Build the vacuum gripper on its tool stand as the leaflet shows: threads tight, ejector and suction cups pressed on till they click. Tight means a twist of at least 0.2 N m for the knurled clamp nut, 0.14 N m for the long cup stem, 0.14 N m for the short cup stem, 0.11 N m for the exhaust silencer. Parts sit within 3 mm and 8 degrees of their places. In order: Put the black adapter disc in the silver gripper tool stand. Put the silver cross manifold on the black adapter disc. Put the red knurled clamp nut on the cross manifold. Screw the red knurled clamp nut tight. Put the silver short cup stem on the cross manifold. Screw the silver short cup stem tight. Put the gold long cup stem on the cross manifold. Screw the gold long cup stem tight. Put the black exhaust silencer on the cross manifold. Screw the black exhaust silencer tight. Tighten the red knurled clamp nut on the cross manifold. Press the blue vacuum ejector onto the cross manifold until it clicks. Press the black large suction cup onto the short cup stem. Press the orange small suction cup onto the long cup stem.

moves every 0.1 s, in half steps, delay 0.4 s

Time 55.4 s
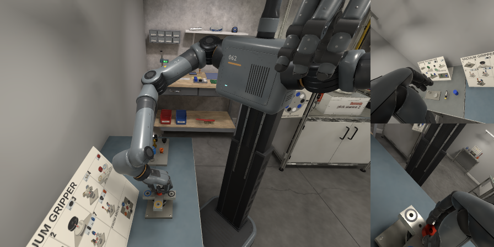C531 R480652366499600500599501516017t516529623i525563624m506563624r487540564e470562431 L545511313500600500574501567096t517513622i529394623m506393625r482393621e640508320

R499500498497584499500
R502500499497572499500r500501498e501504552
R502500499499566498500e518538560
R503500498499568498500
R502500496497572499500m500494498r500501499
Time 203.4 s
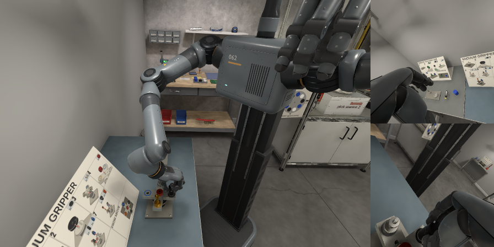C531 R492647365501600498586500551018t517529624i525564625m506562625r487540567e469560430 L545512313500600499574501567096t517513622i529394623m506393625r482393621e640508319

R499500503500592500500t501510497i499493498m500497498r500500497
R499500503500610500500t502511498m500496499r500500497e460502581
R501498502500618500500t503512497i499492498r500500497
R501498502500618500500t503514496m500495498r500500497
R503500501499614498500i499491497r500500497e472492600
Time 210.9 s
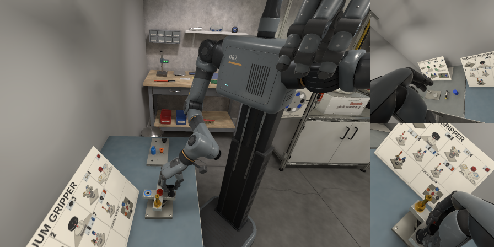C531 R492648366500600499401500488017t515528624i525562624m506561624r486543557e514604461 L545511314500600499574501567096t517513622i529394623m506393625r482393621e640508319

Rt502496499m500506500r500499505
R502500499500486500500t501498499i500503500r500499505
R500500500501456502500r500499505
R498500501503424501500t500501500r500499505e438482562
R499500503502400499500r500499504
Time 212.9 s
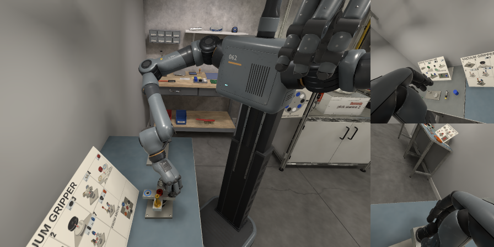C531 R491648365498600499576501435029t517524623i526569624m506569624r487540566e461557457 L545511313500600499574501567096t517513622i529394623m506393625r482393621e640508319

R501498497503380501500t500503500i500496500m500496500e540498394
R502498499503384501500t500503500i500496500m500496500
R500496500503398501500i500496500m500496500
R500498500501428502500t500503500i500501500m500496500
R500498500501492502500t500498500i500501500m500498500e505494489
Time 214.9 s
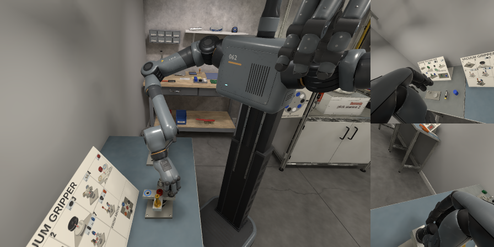C531 R492647365499600501551501414015t516530623i525563625m506561623r487540559e463560462 L545511314500600500574501567096t517513622i529394623m506393625r482393621e640508319

R501500494498618501500
R501500494499620503500e622594474
R498498494499620503500
R498498494499620503500t503512497m500497499r500501500
R498498494501608502500t502506499i500498500m500499500e590538419
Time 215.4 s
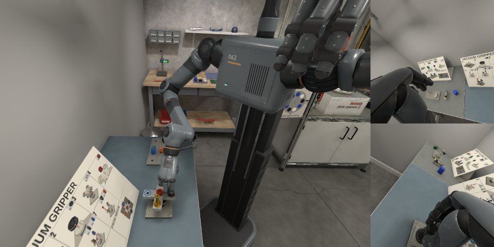C531 R491648366500600500470500405015t516530623i525562625m506560624r487542557e482584476 L545511314500600499574501567096t517513622i529394623m506393625r482393621e640508319

R498498494501590502500t501500500i500501500m500501500r500499500
R499498496501558502500t500499500i500501500m500501500r500499500
R499498496501524502500t501499500i500502500m500502500
R499500498t501499500i500503500m500502500
Rt501497500i500505500m500503500
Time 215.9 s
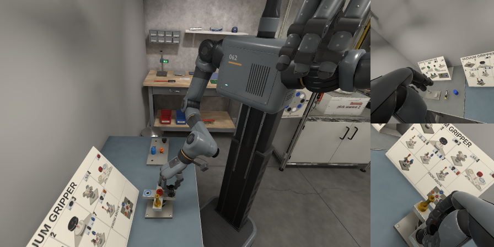C531 R492648366500600500402501478016t515529624i525562625m506560624r486543557e511603463 L545511314500600499574501567096t517513622i529394623m506393625r482393621e640508319

Rt501496500i501506500m500507500r500499504
Rm500506500r500499505
R500500500500486500500t500499500r500499505
R500500500500456500500r500499506
R499500503498424501500r500500505e439484567
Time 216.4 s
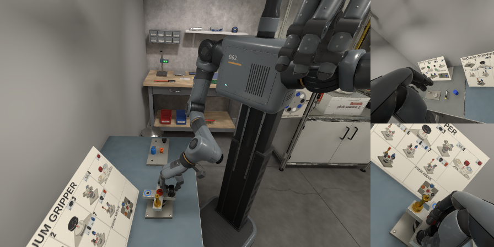C531 R491648365500600500400500496023t516525624i525566625m506564624r487542557e517604456 L545511313500600499574501567096t517513622i529394623m506393625r482393621e640508319

R501500504498400501500r500500504
R501500504500386500500e400450578
R501498502499382498500
R501500502499382498500
R502500499499382498500e377400509
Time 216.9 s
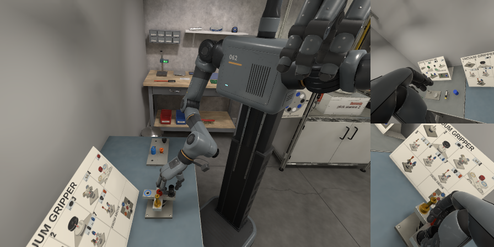C531 R491648365499600500410499457030t516524624i526570625m506570624r487540565e510602464 L545512313500600500574501567096t517513622i529394623m506393625r482393621e640508319

R502498499501388497500
R498496501501406497500
R497498502501420497500
R497498502499424498500
R497498502499426498500e455416424
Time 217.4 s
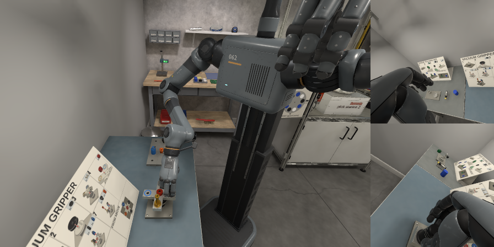C531 R492648365498600500496500400030t516524624i526570625m506570624r487540567e481584476 L545511314500600499574501567096t517513622i529394623m506393625r482393621e640508319

R496498501502430499500
R499498498502426499500
R502498499502410499500
R503498501502394499500t500503500i500498500m500498500
R503498501502386499500t500506500i500495500m500496500
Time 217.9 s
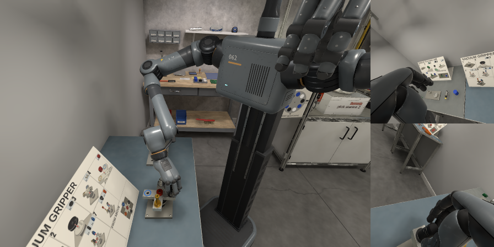C531 R492648365499600499565500424030t516524624i526570625m506570624r487540567e462558461 L545511314500600499574501567096t517513622i529394623m506393625r482393621e640508319

R502498499502382499500m500496500
R502498499503380501500t500505500i500495500m500496500e540500394
R502498499503382501500t500505500i500495500m500496500
R502496499503396501500t501500500i500495500m500496500
R500498500503420501500i500499500m500498501
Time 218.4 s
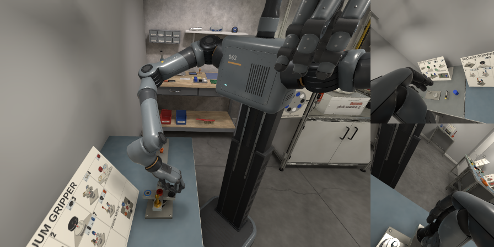C531 R491648366500600498600500504023t516527624i525567625m506567624r487540567e464559442 L545511314500600499574501567096t517513622i529394623m506393625r482393621e640508319

R500498500501478502500t500507498i500497499m500499499e508492480
R500498500501540502500t500513496i500495498m500498498r500500497
R501500502501584502500t500517495i499493497m500495497
R501500502500608500500t501513496i500494498m500495498r500500497
R503498501499616498500t502511498m500496499r500500497e458500592
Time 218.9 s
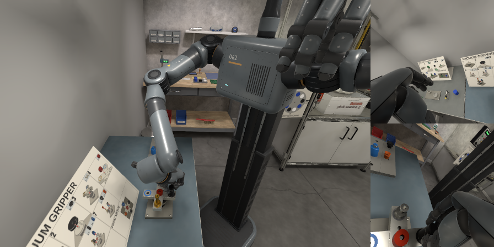C531 R492648365501600499560500580018t518529624i525563625m506563625r487540567e474559421 L545511313500600499574501567096t517513622i529394623m506393625r482393621e640508319

R503498501499616498500t502512497r500500497
R503500501500614500500t502513496i499493498m500495498r500500497
R502500499500610500500t502514496i499492498m500494498r500500497e476480588
R501500497497598499500
R501500497497584499500r500501498e493494562
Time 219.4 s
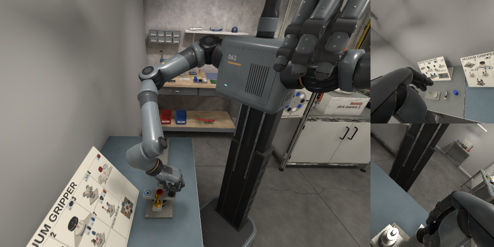C531 R491648365500600500600500505015t516531623i525563625m506563624r487540562e466559435 L545511314500600499574501567096t517513622i529394623m506393625r482393621e640508319

R502500496499576498500e510528565
R502500496499574498500
R502498496497576499500r500501499
R502498496498576501500
R501500494498584501500
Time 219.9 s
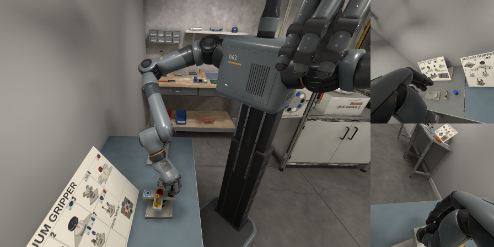C531 R492648366499600500565501424015t517531624i525563625m506563624r487541558e461556457 L545511314500600499574501567096t517513622i529394623m506393625r482393621e640508319

R500500493498600501500m500496498r500501499
R498500494499614503500
R497500495499622503500
R497498495501622502500e617582456
R495498496501620502500
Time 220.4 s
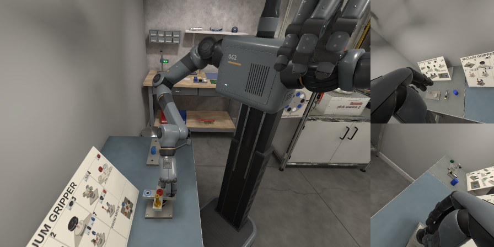C531 R492648366500600500497500400015t516531624i525562625m506562624r487542557e473576474 L545511314500600499574501567096t517513622i529394623m506393625r482393621e640508319

R495500496501612502500t502509498i500497499m500498499
R496498498501596502500t500501500i500501500m500499500e574526420
R496498498502570503500t501500500m500501500
R497500499504534502500t501499500i500502500m500502500
R500500500503510501500t501500499i500503500m500503500
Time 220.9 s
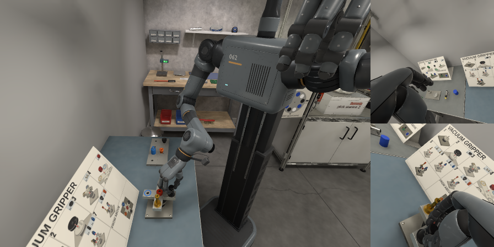C531 R492648366500600499410500456015t515530624i525561625m506562624r486543557e505600469 L546511313500600499574501567096t517513622i529394623m506393625r482393621e640508319

Rt501499499i500504500m500503500
Rt501496499i501506500m500505500r500499503
R500502500r500498506
R500502500502484499500t501497500r500497507
R500502500502456499500t501500500r500499506
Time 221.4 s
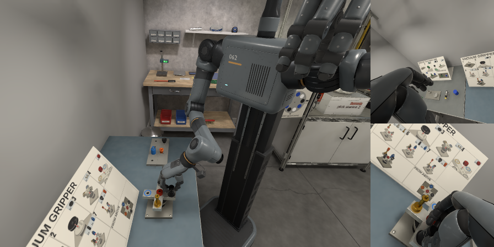C531 R491648365499600500400499497021t515526624i525564625m506565624r486543557e516604457 L545511313500600499574501567096t517513622i529394623m506393625r482393621e640508319

R501500502500426500500r500500504
R499500503499400498500e416468580
R502500503499384498500r500500502
R502500503499382498500e390434563
R501500502499382498500
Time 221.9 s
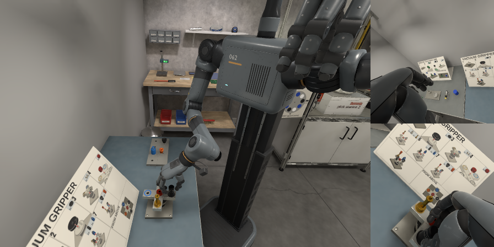C531 R491648365499600501403499475030t517523623i526569625m506569624r487540564e513603460 L545512313500600500574501567096t517513622i529394623m506393625r482393621e640508319

R500500500501380497500
R502498499501388497500
R500498500499404498500
R497498502499416498500
R497498502501424497500
